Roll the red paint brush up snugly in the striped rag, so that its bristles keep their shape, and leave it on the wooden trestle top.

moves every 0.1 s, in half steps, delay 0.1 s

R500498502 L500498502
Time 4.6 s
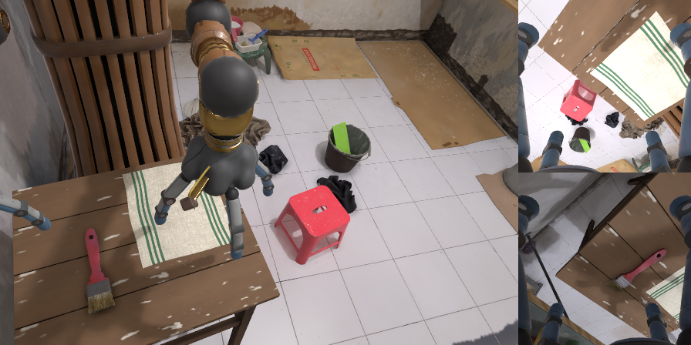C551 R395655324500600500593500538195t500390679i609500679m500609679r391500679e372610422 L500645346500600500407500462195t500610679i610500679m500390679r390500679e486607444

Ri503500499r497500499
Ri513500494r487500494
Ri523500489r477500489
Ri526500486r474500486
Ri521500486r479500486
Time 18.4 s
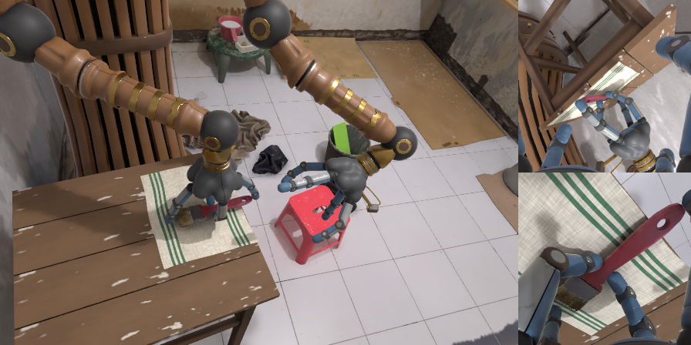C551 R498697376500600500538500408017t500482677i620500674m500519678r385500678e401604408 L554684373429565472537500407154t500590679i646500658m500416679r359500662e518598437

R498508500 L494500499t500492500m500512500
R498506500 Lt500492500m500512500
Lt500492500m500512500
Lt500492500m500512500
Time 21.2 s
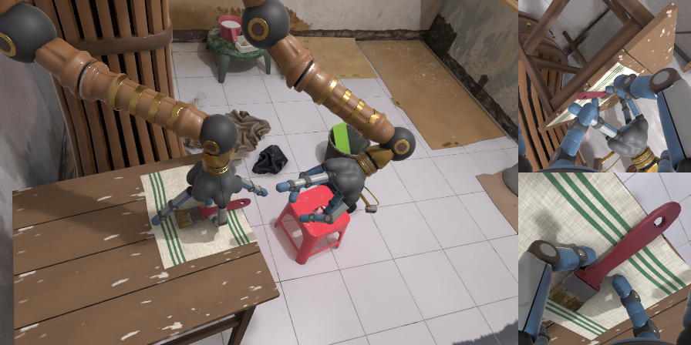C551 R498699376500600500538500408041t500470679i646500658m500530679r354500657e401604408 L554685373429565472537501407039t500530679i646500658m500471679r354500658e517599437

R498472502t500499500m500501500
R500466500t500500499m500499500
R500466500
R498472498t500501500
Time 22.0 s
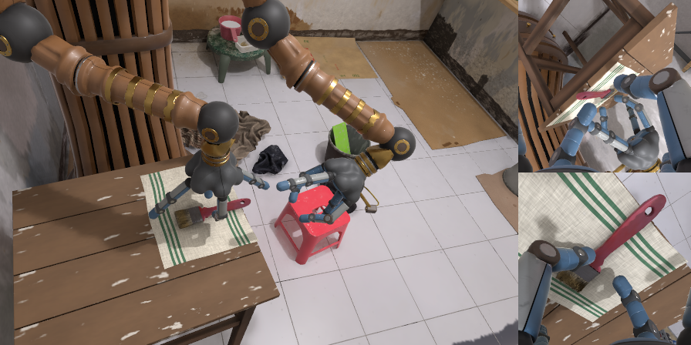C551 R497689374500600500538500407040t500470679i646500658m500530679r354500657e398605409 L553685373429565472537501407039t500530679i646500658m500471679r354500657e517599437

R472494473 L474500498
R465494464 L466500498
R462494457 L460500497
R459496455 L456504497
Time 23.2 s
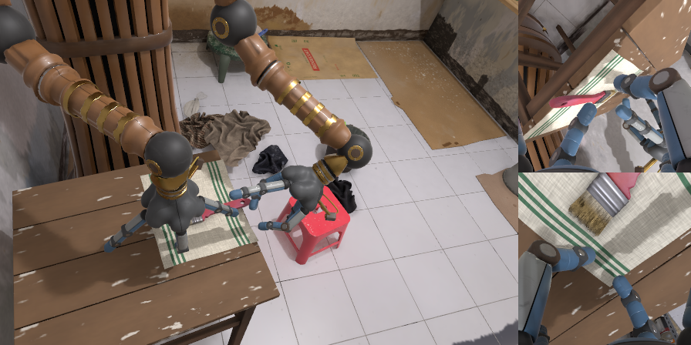C551 R476691351500600500538500408040t500470679i646500658m500530679r354500657e390607409 L526691368429565472537501407039t500530679i646500658m500471679r354500657e499606447

R482516485 L466514494
R484514485 L470514495
R486512488 L476512496
R489506494 L486506498
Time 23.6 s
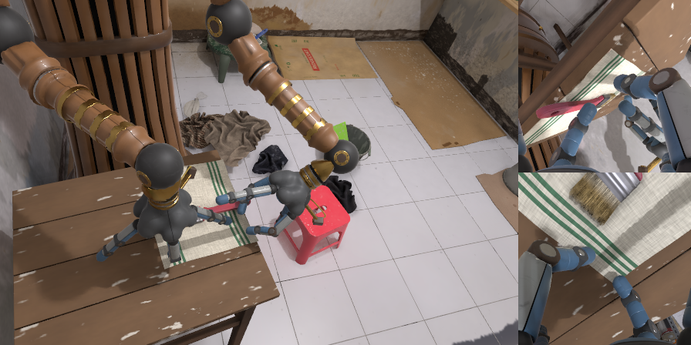C551 R473694348500600500538500408040t500470679i646500658m500530679r354500657e389607408 L520695367429565472537501407039t500530679i646500658m500471679r354500657e497607449

R494502499
hold
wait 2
Rt500503500i504500496m500503500r499500499
Rt500508501m500506499r498500498
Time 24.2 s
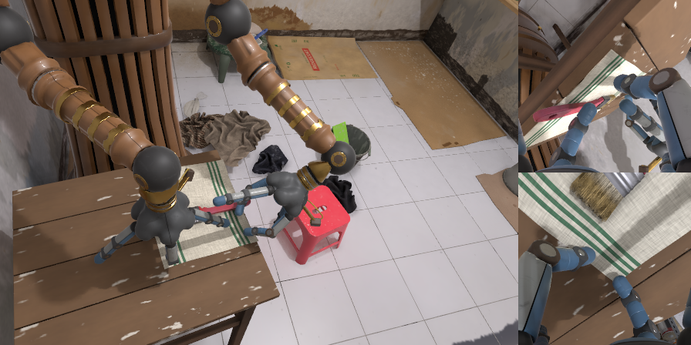C551 R473695348500600500538500408040t500470679i646500657m500530679r354500657e389607408 L519695367429565472537501407039t500530679i646500658m500471679r354500657e497607449

Rt500508501i504500496m500506499
Rt500508501i504500495m500506499
Rt500509499i504500495m500507500
Rt500509499i504500495m500508501
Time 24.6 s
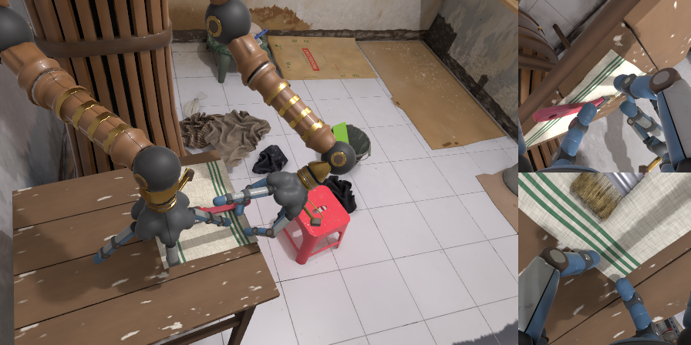C551 R473695348500600500538500408037t500480680i649500655m500537678r352500656e389607408 L519695367429565472537501407039t500530679i646500658m500471679r354500657e497607449

Ri505500495m500509501
Ri505500495
hold
Ri502500497
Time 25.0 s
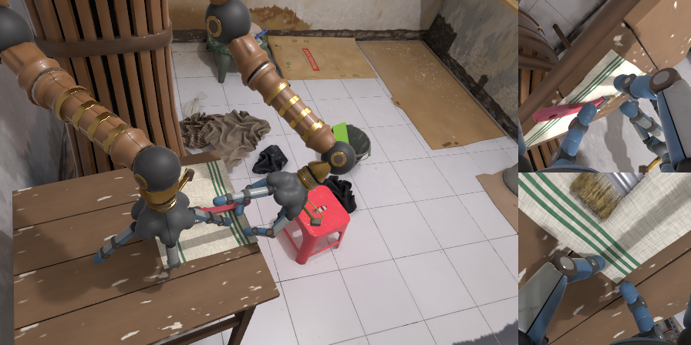C551 R473695348500600500538500408039t500488679i652500652m500546679r352500655e389607408 L519695367429565472537501407039t500530679i646500658m500471679r354500657e497607449

hold
Ri499500501
Ri496500503
Lt500510499i504500496m500506500r498500498
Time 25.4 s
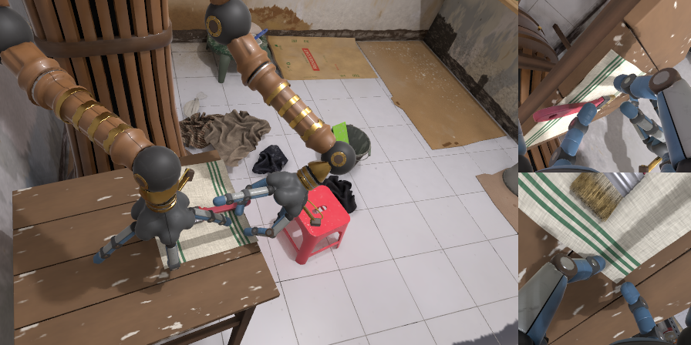C551 R473695348500600500538500408039t500488679i650500653m500547679r352500655e389607408 L519695367429565472537501407039t500530679i646500658m500471679r354500657e497607449

hold
Ri496500503 Lt500511500i504500496m500506500
Ri496500503 Lt500510501m500506500
Ri496500503 Lm500506500
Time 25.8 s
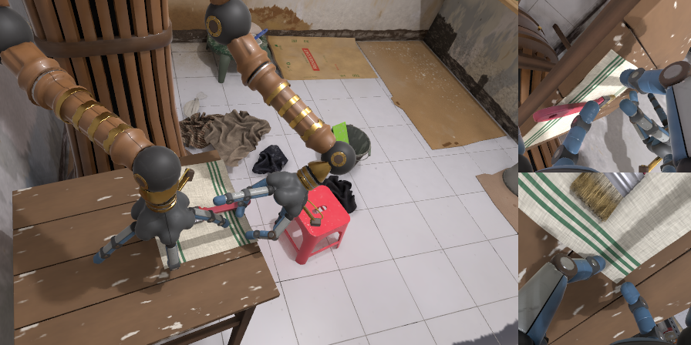C551 R473695348500600500538500408039t500488679i643500659m500547679r352500655e389607408 L519695367429565472537501407046t500543679i650500654m500477679r352500655e497607449

Lt500504500m500506500
Lm500506500
Lm500506500
Lm500505500
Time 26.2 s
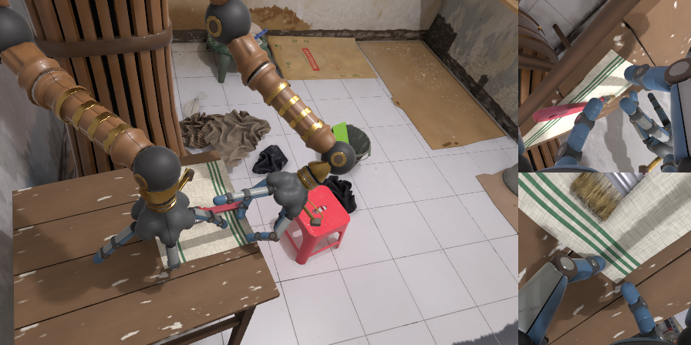C551 R473695348500600500538500408039t500488679i641500660m500547679r352500655e389607408 L519695367429565472537501407043t500547679i650500653m500484680r352500655e497607449

hold
hold
hold
R499500504 L498502502
R499502506 L498506502
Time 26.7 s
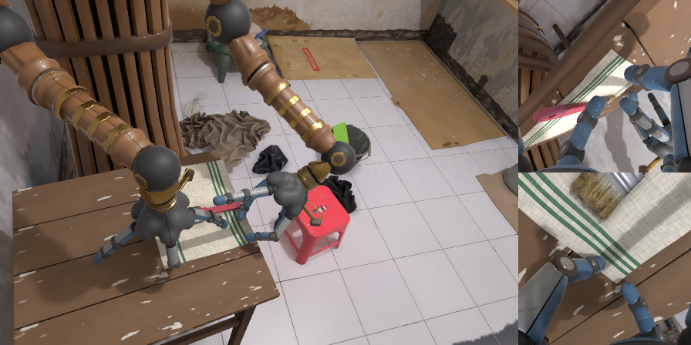C551 R473695348500600500538500407039t500488679i641500660m500547679r352500655e389607408 L519695367429565472537501407040t500547679i650500653m500487679r352500655e497607449

R499506508 L498508502
R499508508 L498508502
R499508506 L498510502
R499508504 L498512502
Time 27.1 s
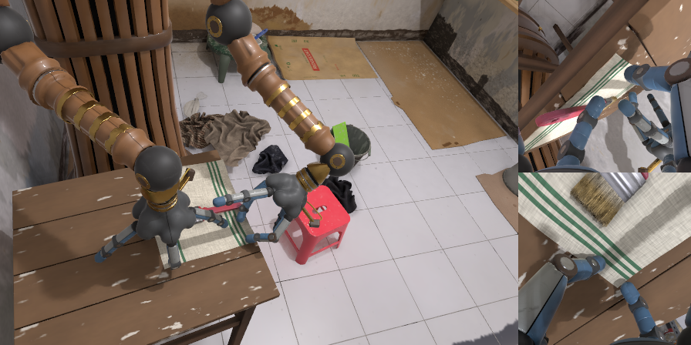C551 R473697349500600500538500407039t500488679i641500660m500547679r352500655e389607409 L519697367429564472537501407040t500547679i650500653m500487679r352500655e498607448

R500508502 L498512502
R500508502 L498510502
R498506502 L498506502
R498504502 L498506502
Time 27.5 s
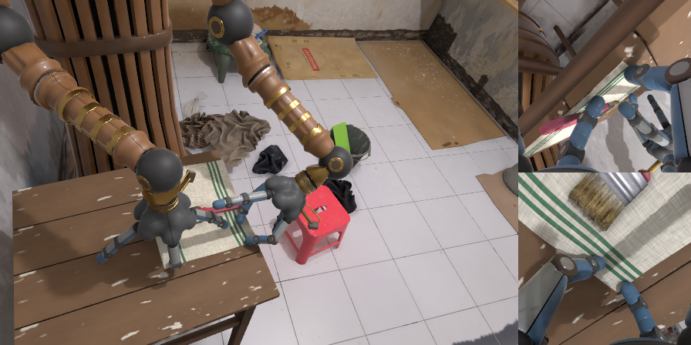C551 R473699349500600500538500407039t500488679i641500660m500547679r352500655e390607408 L519700367429564472537500407039t500547679i650500653m499488679r352500655e498606447

R498502500 Lm502501499
R498502500 Lm503501499
Lm504501498
Lm505500499
Lm505499500
